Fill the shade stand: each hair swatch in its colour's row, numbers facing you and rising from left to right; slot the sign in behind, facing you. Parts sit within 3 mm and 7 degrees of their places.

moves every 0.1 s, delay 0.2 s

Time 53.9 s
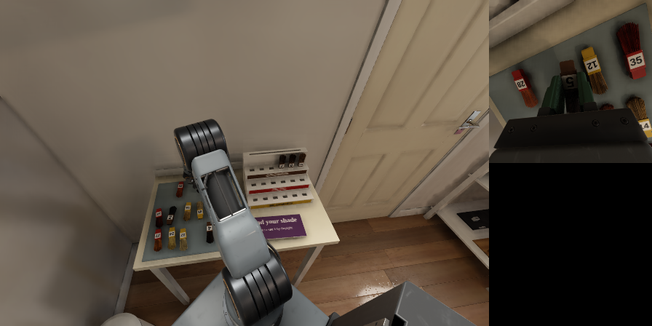C545 R449683403493589545598515485023e478570334 E452544

R535479500499530523500
R535480501500530523500
R534482501500530523500
R533483501500530524500
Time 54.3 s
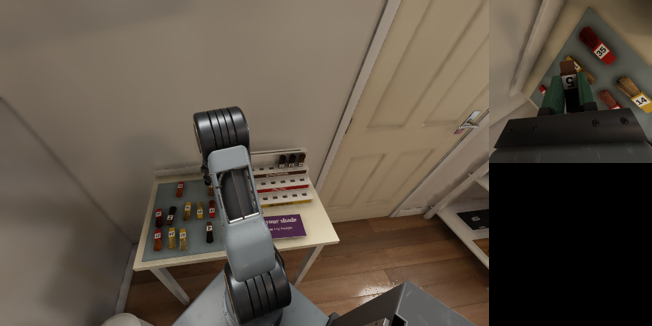C545 R465673402484585549570545444023e490562329 E452544

R534483502500529524500
R534484502500529524500
R534486501500529525500
R534486501501528526500
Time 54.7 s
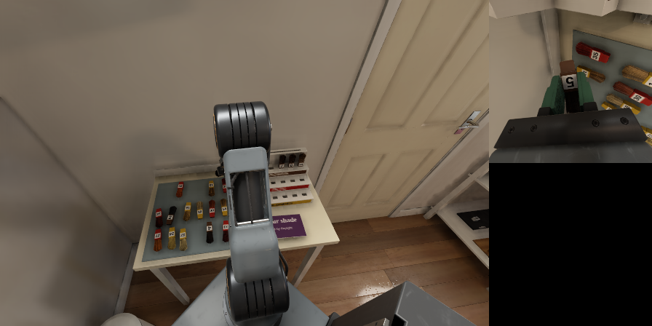C545 R481665403478578558518562423023e499557324 E452544

R535486502502528526500
R535488503502527526500
R535489503502527527500
R537490503503527528500
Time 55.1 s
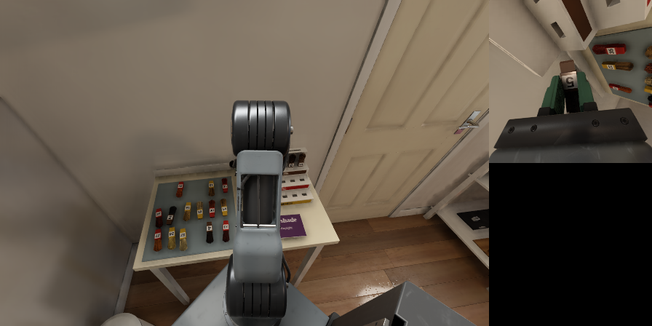C545 R496659404476568569459558429023e506555321 E452544

R538492504503526528500
R539495506504525528500
R539499508505523527500
R536507510505520523500
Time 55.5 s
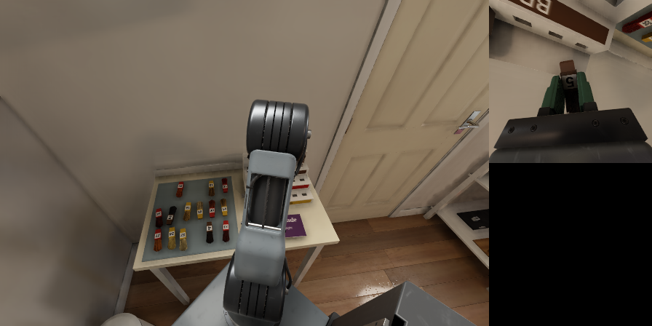C545 R513655405479554581415531457023e514556322 E452544

R529513512504516519500
R517515512503510511500
R507514510502504504500
R502509505501501501500
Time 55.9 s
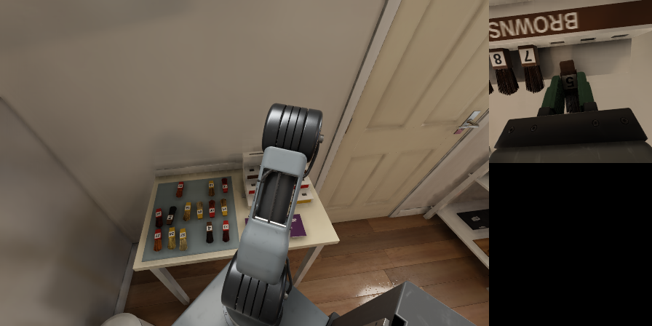C545 R527658410486543589401502484023e521563329 E452544

hold
hold
hold
hold
